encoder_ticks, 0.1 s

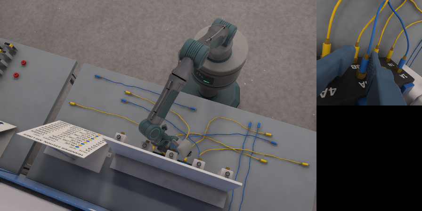R joints -4 49 64 31 74 -25, 697 170 88, -11 49 -86, -29 82 50, 26. Torso joints 50. Base. Camera 946 328 1437, -27 -26 -93, -60 80 -5
2004,2603,2777,2403,2893,1762,26,50,0,0,2048

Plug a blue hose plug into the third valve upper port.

2003,2596,2786,2403,2890,1760,26,50,0,0,2048
